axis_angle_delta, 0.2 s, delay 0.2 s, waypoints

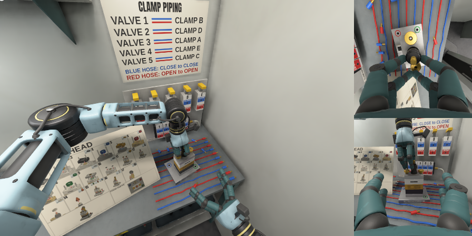R 357 -65 1011, 77 64 7, 64 -77 0, 112, tips 19 -66 131, 19 66 131, -19 66 131, -19 -66 131. L 470 55 1022, 4 -7 -100, -86 -50 0, 23, tips 19 20 131, 19 -19 131, -19 -6 130, -19 6 130. Base. Camera 136 14 1474, 77 12 -62, 16 -99 0

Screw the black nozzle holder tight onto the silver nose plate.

right position: 0.1 -0.1 0.0; rotation: -0.31 -0.75 0.58 0.5; thumb: 0.0 0.0 0.0; index: 0.0 0.0 0.0; middle: 0.0 0.0 0.0; ring: 0.0 0.0 0.0
left position: 1.4 0.2 0.0; rotation: 0.00 0.00 -1.00 34.0; gripper: 0.8; thumb: 0.0 -0.7 -0.2; index: -0.1 1.0 -0.3; middle: 0.0 0.9 -0.4; ring: 0.0 -0.9 -0.4
base: 0.1 0.0 0.0
